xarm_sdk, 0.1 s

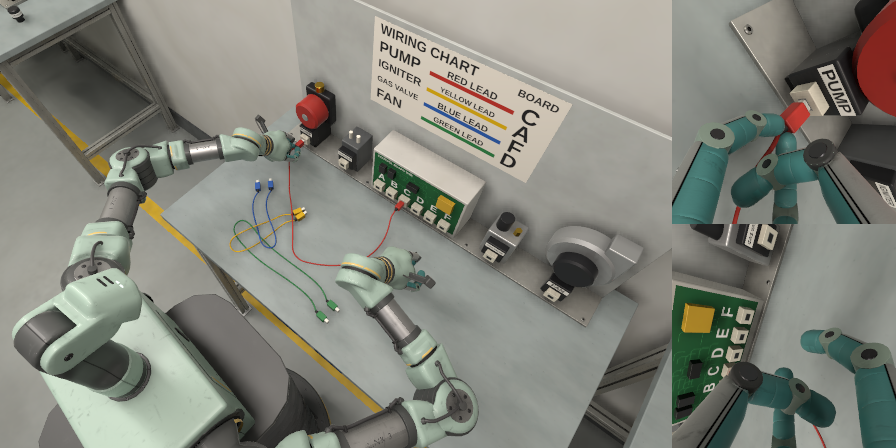R 585 -128 1009, 73 -13 -67, -66 12 -74, 35, tips 0 28 102, 21 12 147, -21 12 147. L 679 422 920, 72 9 -68, 69 3 73, 16, tips 0 -28 100, 9 -3 144, -9 -3 144. Base. Camera 163 -315 1896, 35 39 -85, 71 -71 -3
right.set_servo_cartesian([585.3, -127.6, 1008.6, -132.4, 0.2, -100.0])
right.set_gripper_position(212)
right.move_thumb(0.0, 28.3, 102.2)
right.move_index(21.3, 12.1, 146.9)
right.move_middle(-21.2, 12.0, 147.1)
left.set_servo_cartesian([679.2, 422.5, 920.0, 133.3, -2.2, 95.0])
left.set_gripper_position(94)
left.move_thumb(0.0, -28.1, 99.6)
left.move_index(9.3, -3.1, 144.2)
left.move_middle(-9.1, -3.1, 144.2)
base.move(0.0, 0.0, 0.0)

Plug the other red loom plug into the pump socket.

right.set_servo_cartesian([585.5, -127.6, 1008.5, -132.4, 0.1, -100.0])
right.set_gripper_position(209)
right.move_thumb(0.0, 28.1, 101.7)
right.move_index(21.3, 11.8, 147.5)
right.move_middle(-20.7, 12.1, 146.8)
left.set_servo_cartesian([688.7, 423.9, 923.2, 133.0, -2.2, 95.0])
left.set_gripper_position(5)
left.move_thumb(0.0, -28.1, 100.2)
left.move_index(-2.5, -0.1, 138.3)
left.move_middle(3.2, 1.1, 137.5)
base.move(0.2, 0.0, 0.0)
